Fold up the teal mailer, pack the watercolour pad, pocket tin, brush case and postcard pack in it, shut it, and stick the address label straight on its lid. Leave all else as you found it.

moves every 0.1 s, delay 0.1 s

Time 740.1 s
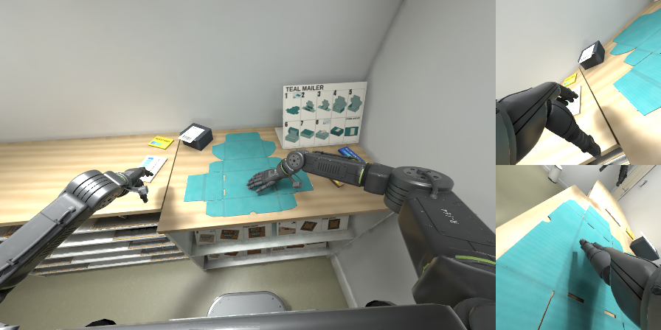C548 R526647349505600500400505508025t546587563i522620581m504629585r485622581l467603572e595576300 L425618332499599517515517403081t513510603i518411604m503410605r489410602l476412586e387592242 E497548

L598505510516520499500e526522539
L594499504516520499500e524516537
L586495499515519499500e522511535
L576492495513518499500e520507531
L564492493512516499500e517504527
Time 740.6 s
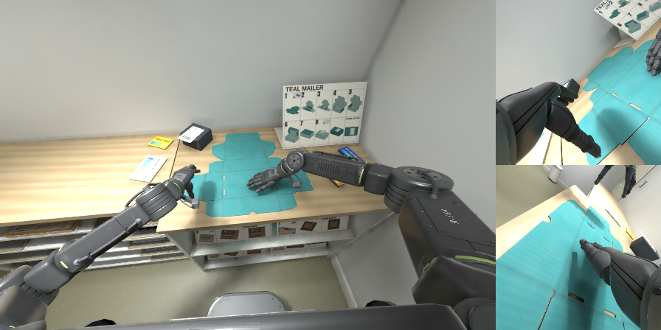C548 R526647348505600500400505508025t546587563i522620581m504629585r485622581l467603572e595576299 L465619336507592538488538408081t513510603i518411604m503410605r489410602l476412586e397599257 E497548

L550493492509514499500e513502521
L536494492507510499500e509501515
Rm503488512 L522496494
L511498497502503500500
Rm502488512
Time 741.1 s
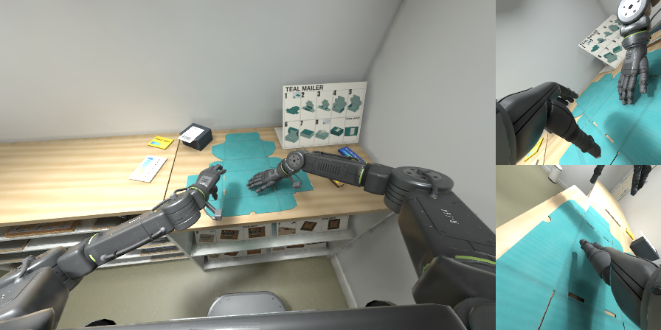C548 R526647348504600500400504508025t546587563i522620581m504629585r485622581l467603572e595576299 L480617334513589545476547415081t513510603i518411604m503410605r489410602l476412586e401600263 E497548

hold
Rm502488511
hold
R501503498 L501500499
R501496498m502488511 L506502495503500499500
R501488500 L515506490506499498500
R502488513500500502500 L526512482510499497500
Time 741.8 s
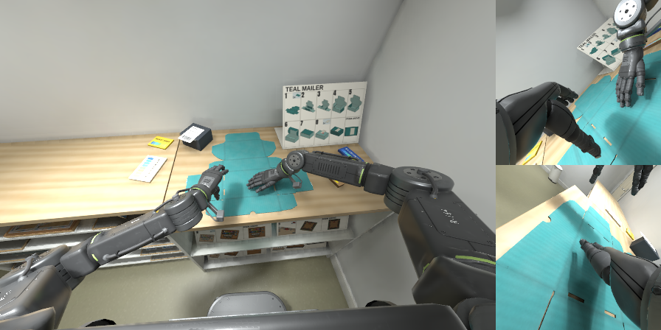C549 R526646348505600500400505507023t546587563i522620581m505625589r485622581l467603572e596575299 L482618333513587547476549416081t513510603i518411604m503410605r489410602l476412586e402602262 E497548

R503493529500500507500m501491508 L536516475513498496500
R504501542501500511500m500498502 L540520472515498496500e533535476
R503507546501500513500m498505496 L540521472516498496500
R502512535502500511500m498510490 L531523477512499497500
R501514519m498510490 L518526484507499498500
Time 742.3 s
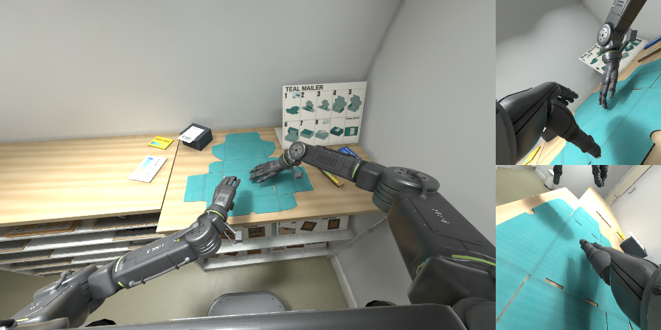C549 R526646362492600499401492507021t546587563i522620581m505622592r485622581l467603572e586581302 L496625324516576563481565426081t513510603i518411604m503410605r489410602l476412586e414615252 E497548

R500512507 L508525491
R500509501 L503521495
R500505500 L501514497
L500507498
hold
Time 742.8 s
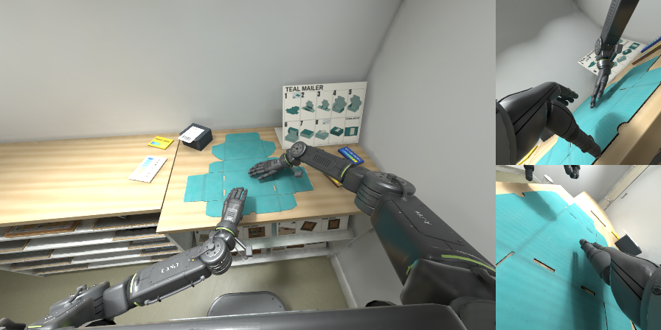C548 R526650365489599501401489507025t546587563i522620581m504629586r485622581l467603572e583583302 L498633323516574565482567428081t513510603i518411604m503410605r489410602l476412586e416617248 E497548

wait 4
R499500498
L499499499
hold
hold
R499499499 L500499499
hold
Rm500500501
hold
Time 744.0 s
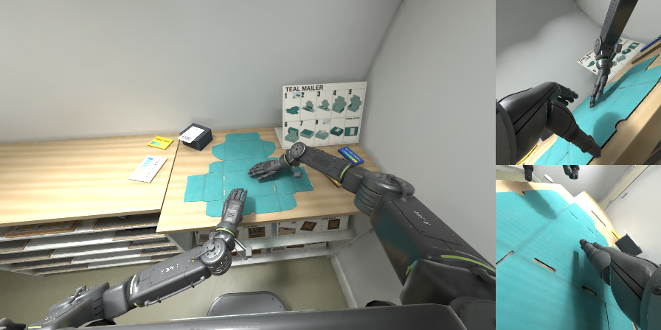C548 R526650365489599501401489507025t546587563i522620581m504629585r485622581l467603572e583583302 L498633322516575565482567428081t513510603i518411604m503410605r489410602l476412586e416617248 E497548

R500501499 L499501498
R500503498m500500499 L499504498e498499502
R500504498m500499500
hold
Rm501500500
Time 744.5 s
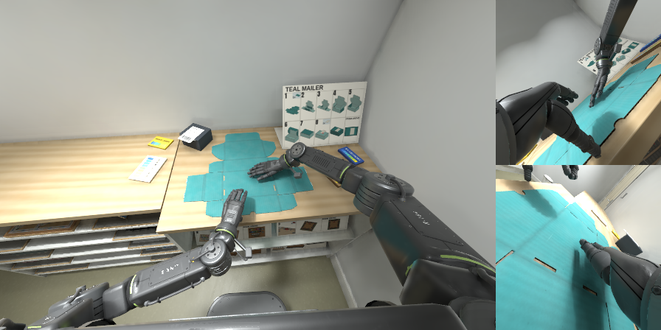C548 R526651365489599501401489507025t546587563i522620581m503630585r485622581l467603572e583584302 L498634322516574565482567428081t513510603i518411604m503410605r489410602l476412586e416617249 E497548

Rm501498502
Rm501499500
Rm501498501
Rm501499500 L500500499
Rm501498501 L500502499
Rm501499500
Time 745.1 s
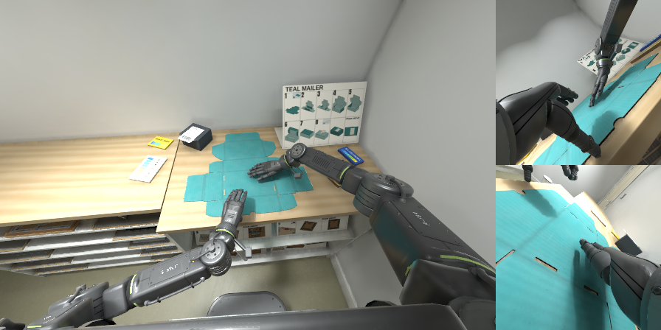C548 R526651365488599501401488507025t546587563i522620581m503630585r485622581l467603572e583584302 L498634322516575565482567428081t513510603i518411604m503410605r489410602l476412586e416617249 E497548

Rm501497501
Rm501499499
Rm501499499
R500500499i500501500m501499499
Ri500501500m501498500 L500500499
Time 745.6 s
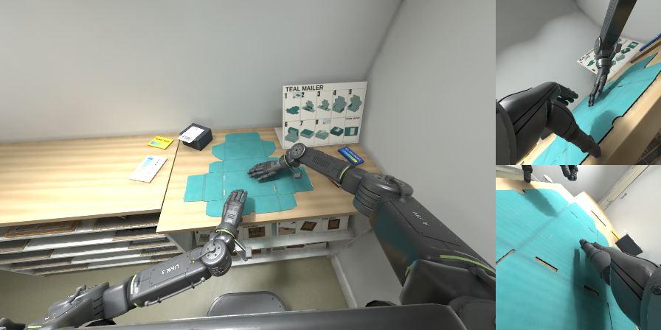C548 R526651364489599501401489507026t546587563i523621580m504630582r485622581l467603572e583584302 L498634322516575565482567428081t513510603i518411604m503410605r489410602l476412586e416617249 E497548

Ri500499501m501498501r500499501
Ri500499501m501498502
Rm500498503 L500501500
Rm500498504
Ri500499501
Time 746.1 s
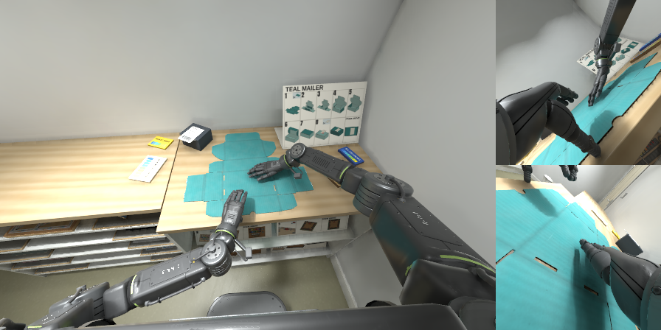C548 R526651364489599501401489507025t546587563i523621581m504629582r485622581l467603572e583584302 L498635322516575565482567428081t513510603i518411604m503410605r489410602l476412586e416617249 E497548

Rm500498504
Rr500499501
Rm500497504
Rm499497504
L500500499
Rm499497504 L500501499
Rm499497505
L500501499
Rm500496505
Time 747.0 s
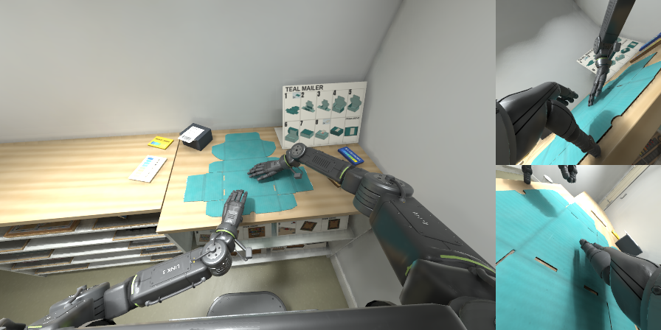C548 R526651365488599501401488507026t546587563i522620581m504630584r485621582l467603572e583584302 L498635322516575565482567428081t512510603i518411604m503410605r489410602l476412586e416617249 E497548

Rm500497504
hold
Rr500501500
Rm500495505
Rm499496504 L499500500t501502500
Rm499496505 L499500501
L499500503
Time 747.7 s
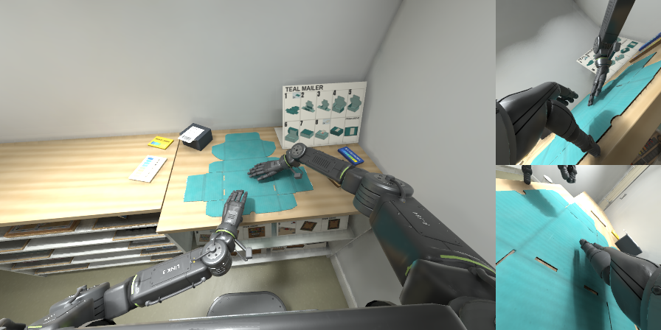C548 R526651365488599501401488507025t546587563i523620581m504630585r485622582l467603572e583584302 L498635322516575564482566427081t513510603i518411604m503410605r489410602l476412586e416617249 E497548

L499500504
Rm500495505 L499500505
L499500506
Rm500496504 L499500506
Rm500495504 L499500506t499499500
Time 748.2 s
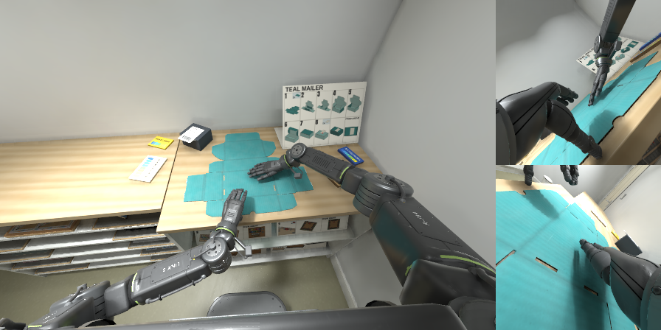C548 R526651365488599501401488507025t546587563i523620581m503630585r485622582l467603572e583584302 L498635324516575564482566427081t514512603i518411604m503410605r489410602l476412586e416617250 E497548

Rm500495505 L500500505
L500501505
Rm500496504 L499500505
Rm500495505 L499500505
L499500505
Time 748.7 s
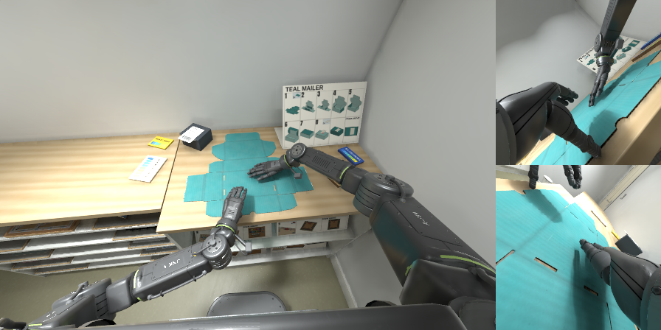C548 R526651365488599501401488507025t546587563i523620581m504629584r485622582l467603572e583584302 L498635326516575564482566427081t513511603i518411604m503410605r489410602l476412586e417617251 E497548

Rm500496505
L500500503t499497501
hold
Rm500494506 Lt499496501
Lt499495501
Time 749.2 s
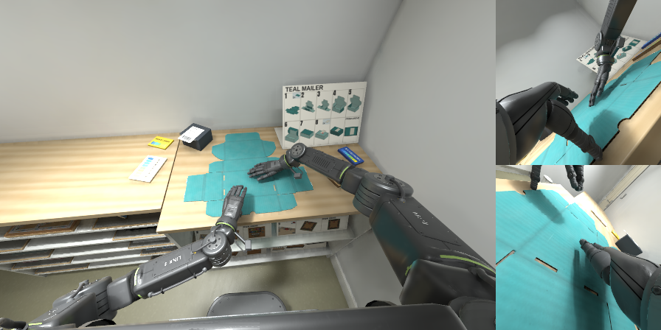C548 R526651365488599501401488507025t546587563i523620581m504630584r485622582l467603572e582584302 L498635328516575564482566427081t514513602i518411604m503410605r489410602l476412586e417617252 E497548

Rm500494507 Lt499496501
Rm500494507 Lt499498500
Lt499501500
Lt500503499
Lt500505498
